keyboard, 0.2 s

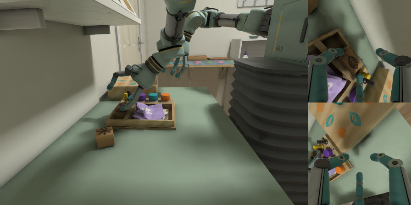R 75 143 785, -37 93 -10, 90 38 22, 60, tips 0 -38 147, 33 19 146, -33 19 146. L -123 187 569, -73 68 8, -67 -74 6, 90, tips 0 52 147, 45 -27 147, -46 -27 147. Base. Camera 261, -1 35 94, 100 3 0

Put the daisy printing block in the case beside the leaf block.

L> d6 r18 s9 k1 e2 l1 x1
